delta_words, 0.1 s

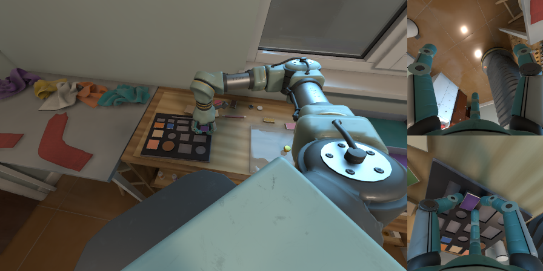R 5 559 431, 1 100 1, -11 1 -99, 33, tips 0 -34 146, 17 10 146, -17 10 147. L -646 257 -23, 0 100 0, 20 0 98, 142, tips 0 82 147, 71 -41 147, -71 -41 147. Base. Head -34 54. Camera 599, 0 81 58, 100 0 0

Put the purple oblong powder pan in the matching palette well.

R close 18t500503501i496498500m504498500 L right 0 B500500500
